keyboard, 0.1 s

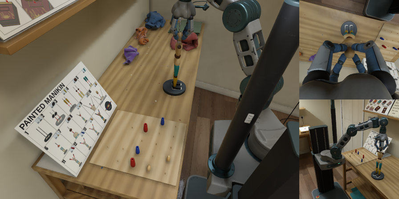R 150 417 913, -3 100 0, -75 -2 -66, 27, tips 0 -21 156, 23 0 157, 0 25 157, -23 0 157. Base. Camera 758, 0 68 73, 100 0 0

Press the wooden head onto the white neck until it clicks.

> d1 r1 x15
